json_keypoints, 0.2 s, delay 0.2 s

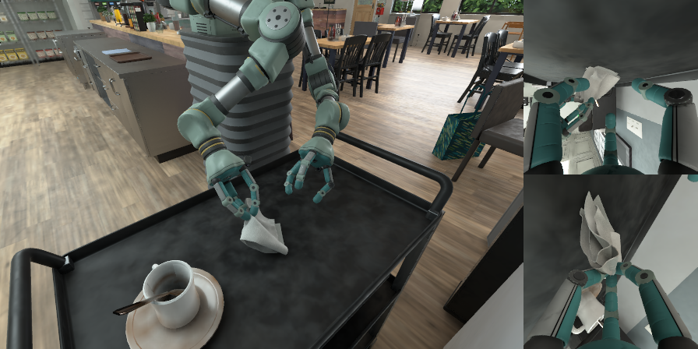R 515 -334 891, 77 0 -63, 63 -13 77, 1, tips 0 -6 148, 9 6 148, -7 6 148. L 527 -173 878, 32 -78 -53, 70 58 -42, 70, tips 0 43 146, 37 -22 147, -37 -22 146. Camera 862 -554 1279, -65 49 -57, 62 79 -2
{"right": {"points": [422.6, -334.1, 967.3, 508.6, -332.1, 883.0, 522.0, -334.9, 899.3], "thumb": [0.0, -6.4, 147.5], "index": [8.6, 5.8, 148.2], "middle": [-7.2, 5.6, 148.4]}, "left": {"points": [488.8, -79.2, 941.2, 558.9, -147.4, 858.4, 496.1, -199.1, 896.6], "thumb": [0.0, 42.9, 146.4], "index": [37.3, -21.7, 146.5], "middle": [-37.0, -21.7, 146.1]}}

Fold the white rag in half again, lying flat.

{"right": {"points": [415.8, -341.5, 962.2, 490.1, -337.3, 863.7, 526.9, -344.8, 908.4], "thumb": [0.0, 21.4, 128.3], "index": [-25.0, -14.3, 118.6], "middle": [27.1, -15.7, 117.7]}, "left": {"points": [489.0, -79.2, 941.1, 559.1, -147.4, 858.2, 496.2, -199.2, 896.5], "thumb": [0.0, 43.1, 146.4], "index": [37.4, -22.2, 146.7], "middle": [-37.3, -21.9, 146.2]}}
